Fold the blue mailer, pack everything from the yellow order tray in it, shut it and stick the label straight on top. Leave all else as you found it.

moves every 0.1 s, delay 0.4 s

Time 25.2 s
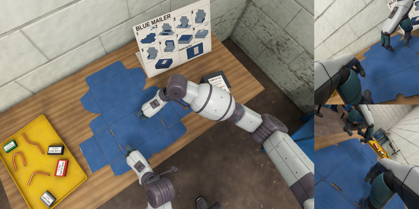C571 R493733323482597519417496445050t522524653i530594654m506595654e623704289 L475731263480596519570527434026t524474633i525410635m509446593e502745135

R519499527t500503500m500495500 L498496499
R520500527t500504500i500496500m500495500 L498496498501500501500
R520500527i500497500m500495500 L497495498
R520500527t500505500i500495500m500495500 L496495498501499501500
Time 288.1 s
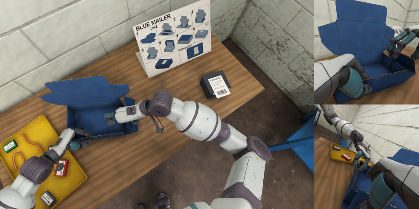C571 R460714301467594499406467495090t523503654i530613655m506613654e599707264 L417730286556581515510511401000t522453653i530436655m505437654e337692149

R506498501500500505500t500492499i500508500m500509500
R502500501
Ri500503500
hold
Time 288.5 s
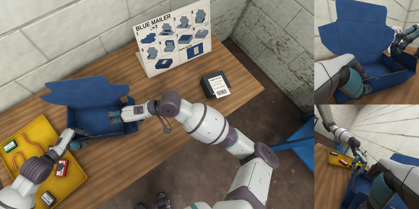C571 R464712301455589498411455495099t522498654i530618655m506618654e606707258 L417730286556581515510511401000t522453653i530436655m505437654e337692149

R500502501
R504506502500498503500t500497500i500502500m500503500
R507510504499497507500t500499500i499500500m500501500
R508513505499496509500t500497499i500502499m500504500
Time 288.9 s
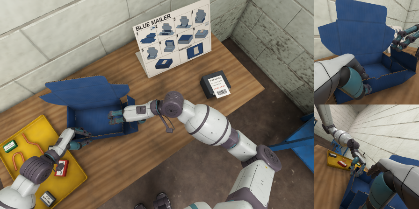C571 R465711302453588498412452495114t522491653i530626655m506625654e607707255 L417731286556581515510511401000t522453653i530436655m505437654e337692149

R507514505499496509500t500497499i500503499m500503500
R505514504499497508500m500503500
R503514501499498507500
R502514501499499507500
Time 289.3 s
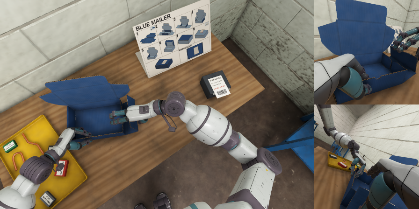C571 R467714303445584495417445492116t522489652i530624655m506627654e608709250 L417731286556581515510511401000t522453653i530436655m505437654e337692149

R501514500499499506500
R497510500499499505500
R492507499499499503500
R489505498499499502500
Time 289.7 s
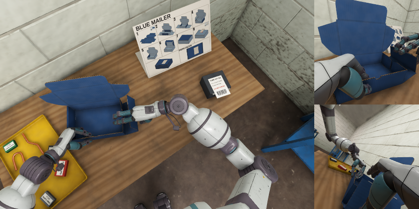C571 R468720303436576492424435490119t521486652i530629654m506630655e605716242 L417731286556581515510511401000t522453653i530436655m505437654e337692149

R489504499500499501500 Lt502472488
R491500499
R492495499
R492492499500500499500
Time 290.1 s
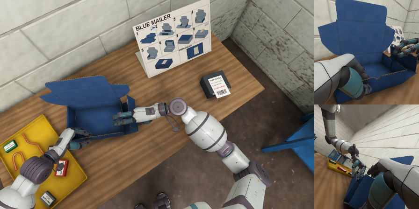C571 R466723303432573490428431490119t521486652i530630654m506630655e602719240 L417731286556581515510511401000t522453653i530436655m505437654e337692149

R492492499
R492494499500500499500t500501500
R491496499500500499500
R491496499500500499500
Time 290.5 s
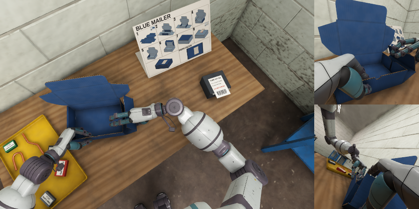C571 R461721302432573490428431489119t521486651i530630654m506630655e599721242 L417731286556581515510511401000t522453653i530436655m505437654e337692149

R492495499500500499500
Re500497505
R498499500
Rt501502500
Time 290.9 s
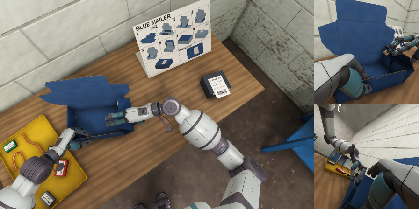C571 R458719301433574490427433489119t521486651i530630654m506630655e597720245 L417731286556581515510511401000t522453653i530436655m505437654e337692149

Rt501503500
Rt501504500
Rt501505501
Rt500504501
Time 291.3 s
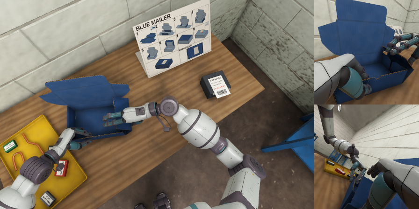C571 R456718301434574490427433489119t521486651i530630654m506630655e597720246 L417731286556581515510511401000t522453653i530436655m505437654e337692149

hold
hold
hold
hold
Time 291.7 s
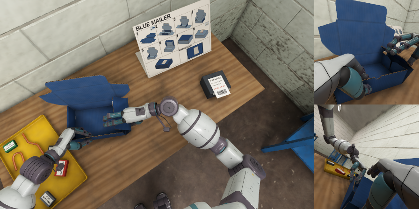C571 R456718301434574490427433489119t522490651i530630654m506630655e597720246 L417731286556581515510511401000t522453653i530436655m505437654e337692149

hold
hold
hold
Lt501472488
hold
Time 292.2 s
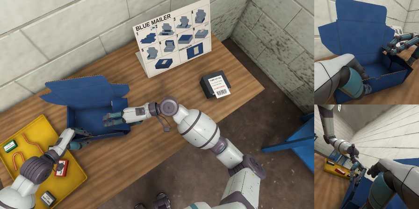C571 R456718301434574490427433489119t522491652i530630654m506630655e597720246 L417731286556581515510511401000t522453653i530436655m505437654e337692149

hold
hold
hold
hold
L502505500
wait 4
R496499500t500505501i500497501m500497500
R493498500500500499500t500505502
R491498500t500503501i500499500m500499500
R491499500500500499500t499504502i500497500m500497500
R492500500500500498500
R493501500501500498500t499504502i500503499m500499500
R493503499501500498500t499500500i500503498m500497500
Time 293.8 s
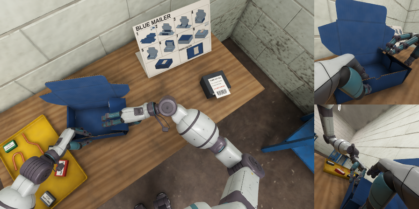C571 R455717301434575490426434489114t522493653i530627655m506627654e596720247 L417731286556581515510511401000t522453653i530436655m505437654e337692149

R493504499500500498500t499498499i500501498m500495500
R497504500500500497500t500497499i500497499
R501504501500500497500i500495498m500495500
R502504501501500497500i500494499m500495500
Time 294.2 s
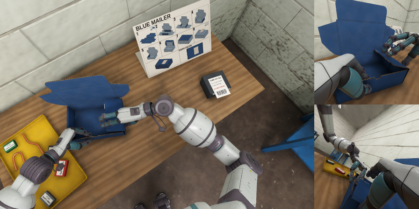C571 R451718301437577491424436488109t521494654i530621656m506625654e594719251 L417731286556581515510511401000t522453653i530436655m505437654e337692149

R502504501501500497500i500497499m500494500
R502504501500500497500i500496500m500495500
R502504501500500496500i500495500m500494500
R502504502501500496500i500494500m500495500
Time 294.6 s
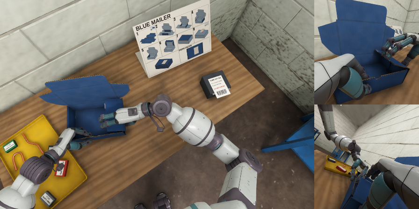C571 R451719301441580491421440488107t521490653i530616655m506619654e594718253 L417731286556581515510511401000t522453653i530436655m505437654e337692149

R501504502501500497500i500494500m500495500
R501503501500500498500m500495500
Rt500505501m500499500
Rt500514503i500493500m500498500
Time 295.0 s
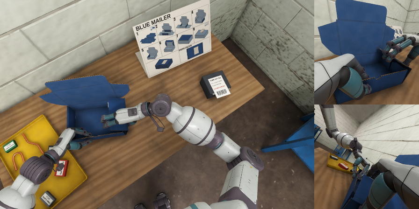C571 R452721301445583492418445487100t521490653i529610654m506612654e595716255 L417731286556581515510511401000t522453653i530436655m505437654e337692149

Rt500526504i500487500m500495500
Rt501533503i500482499m500491499
R499500500
Rt501532500i500482498m500493499
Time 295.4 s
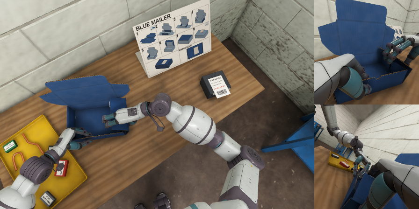C571 R452722301447584492417446487095t521492653i529606654m506608654e595716255 L417731286556581515510511401000t522453653i530436655m505437654e337692149

Rt501533499
Rt502530500i500484499m500498500
Rt504523501i500490500m500502500
R499499499500500502500t503515501i499494500
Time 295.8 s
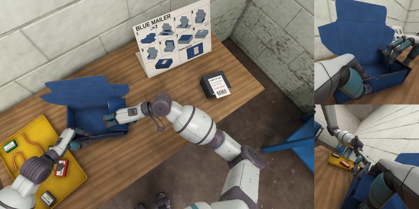C571 R453722301448585492416447488083t521497655i530601654m506600654e596715256 L417731286556581515510511401000t522453653i530436655m505437654e337692149

Rt501505501i500498500m500501500
R500499499499500503500t500501500i500500499m500499500 Lt500472488
R501499500499500505500t500501501i500501500m500499500
R503498501499500507500t500502501i501500500
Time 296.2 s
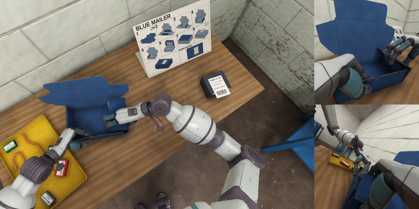C571 R453722301448585492416447487082t519497653i530600654m506599653e596715256 L417731286556581515510511401000t522454653i530436655m505437654e337692149

R504498501499500508500i500500501
R504499501498500509500t500501501i500501500m500502500
R504498502498500511500t501497500i500507500m500507500
R504498501498500512500t503494499i500515500m500515501
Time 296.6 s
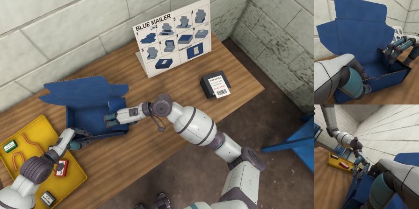C571 R453721301442581492420442488086t518494653i530601654m506598653e596717252 L417731286556581515510511401000t522453653i530436655m505437654e338692149

R500499500499500509500t504494498i500518500m500520501
R496501500t504494498m500519500
R494502500t503496499i500509500m500512500
R495502500
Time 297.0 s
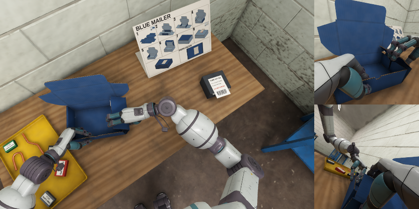C571 R455720302432573490428431489093t518491653i530605654m506602653e596720247 L417731287556581515510511401000t522453653i530436655m505437654e338692149

R495502500499500501500t502500500
R495502499t500503501i500497500m500498500
R496502499t499505502i500499500m500499500
R497501500500500499500t498509503i499497501m500498500
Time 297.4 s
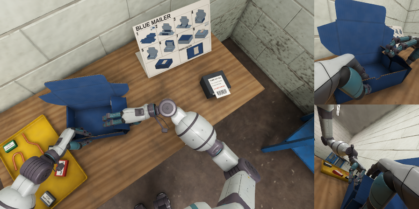C571 R453720301428569490432428490119t523483651i530623654m506623654e593724243 L417731286556581515510511401000t522453653i530436655m505437654e338692149

R498501500t499510503i499498501
R498501500501500499500t499509503i500496501m500498500
R498501500501500498500t499507502
R498500501t499506502i500498500m500498500
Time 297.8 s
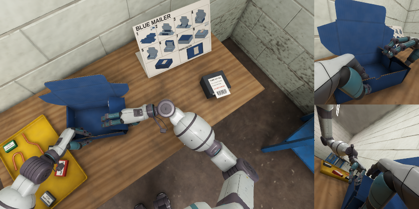C571 R452721301428569489432427490119t522483651i530623655m506623654e591725243 L417731286556581515510511401000t522453653i530436655m505437654e337692149

R498500501500500499500t499507502i500498500m500497500e502496506
R498501500500500499500
R499501500500500498500i500498499
R499501500m500499500
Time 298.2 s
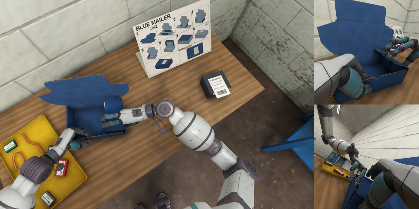C571 R451721301430571490430429489111t522489653i530619656m506621654e592724244 L417731286556581515510511401000t522453653i530436655m505437654e337692149

R498500500500500499500t500505501i500499500m500499500
R498500500500500499500t500506501i500499500m500498500
hold
hold
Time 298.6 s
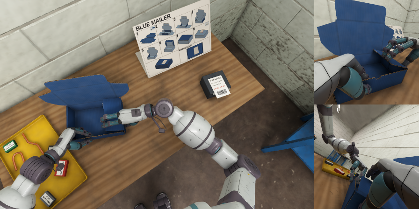C571 R451721301432573490428431489105t522492653i530616655m506618654e593722246 L417731286556581515510511401000t522453653i530436655m505437654e337692149

Rt500506501i500499500m500498500
Ri500498500
hold
Rt500506501m500499500
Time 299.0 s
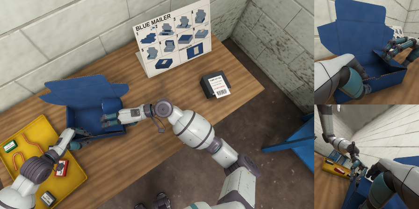C571 R450721301433573490427432489101t521494654i530614655m506616654e593722247 L417731286556581515510511401000t522453653i530436655m505437654e337692149

Ri500499500m500499500
Rt500506501
Rt500507501i500499500m500499500
Rm500499500
Ri500499500m500499500
hold
R499500500500500500500
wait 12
R500501500
R500502501500500501500
R500503501t500507501i500499500m500499500
R500503501500500502500
hold
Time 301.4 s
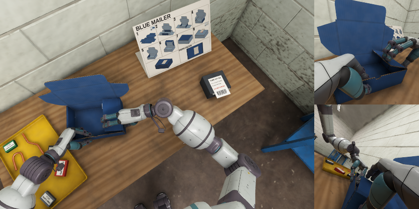C571 R451721301433574490427432489098t521495654i530612655m506614654e593722247 L417731286556581515510511401000t522453653i530436655m505437654e337692149

hold
R498502500
hold
hold
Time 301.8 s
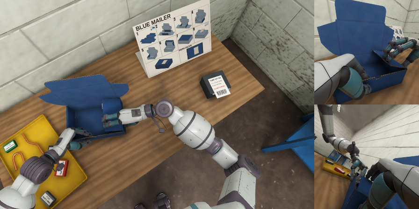C571 R451722301432573490428431489094t522497654i530611655m506613654e593722246 L417731286556581515510511401000t522453653i530436655m505437654e338692149

hold
hold
hold
hold
hold
hold
hold
hold
hold
hold
hold
hold
hold
hold
hold
hold
hold
hold
hold
hold
Lt500473489m501509495
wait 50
Lt499473489i499521490
hold
hold
hold
hold
hold
hold
hold
hold
hold
hold
hold
hold
hold
hold
R499503501
R500505501499500502500
R500506501499500503500
R500506500500500503500
R500506500500500503500
R500506501
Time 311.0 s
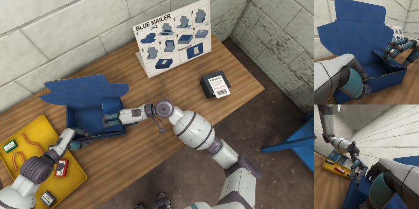C571 R451722301432573490428431489094t522498654i530611655m506613654e593722246 L417730286556581515510511401000t521454653i529436655m505437654e338692149

R500505501499500502500
Rt500503500i500499500m500498500
hold
hold
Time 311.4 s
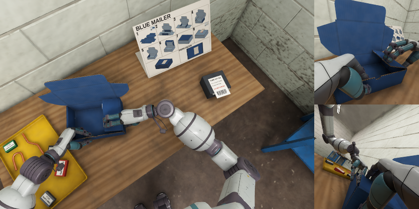C571 R452724301430571490430429489093t521499654i530611655m506613654e592724243 L417730286556581515510511401000t521454653i529436655m505437654e338692149

R499502500500500500500t500504500i500498500m500499500
R499503500500500499500m500499500
R499503500500500498500t500504500i500498500m500498500
R500503500500500498500t501505500i500497500m500498500
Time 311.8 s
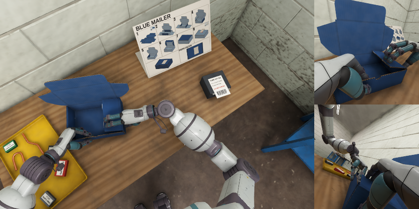C571 R452725301429570490431428490091t521500654i530611655m506612654e592724242 L417730286556581515510511401000t521454653i529436655m505437654e338692149

Rm500498500
Rt501505500i500497500m500497500
Rt501505500i500497500m500497500
Ri500496500m500497500
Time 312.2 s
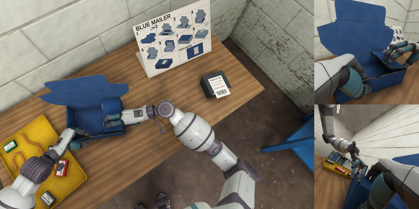C571 R452725301430571490430430490088t521501654i530609655m506610654e593724243 L417730286556581515510511401000t521454653i529436655m505437654e338692149

Rt501506501i500496500m500497500
R499500500500500500500t501507501m500497500
Ri500497500
hold
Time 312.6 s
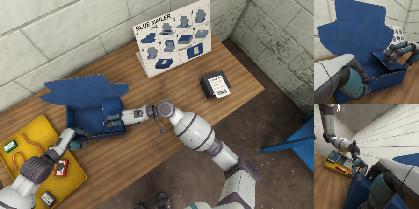C571 R452726301431572490429430490083t521503653i530607655m506607654e593723244 L417730286556581515510511401000t521454653i529436655m505437654e338692149

hold
hold
hold
hold
